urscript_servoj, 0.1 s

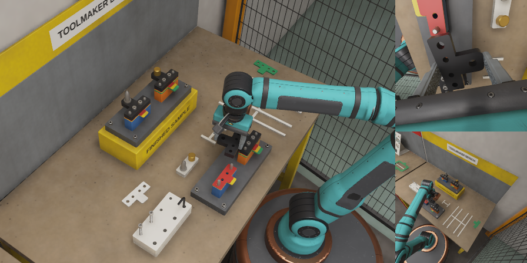R joints -16 -26 118 -1 87 105, 384 92 140, 1 -1 -100, 100 2 1, 72. Camera 147 1043 1292, 22 -62 -76, -91 -41 7
servoj([-0.2876, -0.4465, 2.0665, -0.0154, 1.5176, 1.8343])
rq_move(89)

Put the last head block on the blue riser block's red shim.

servoj([-0.4173, -0.4264, 2.0531, -0.0071, 1.5118, 2.0589])
rq_move(112)
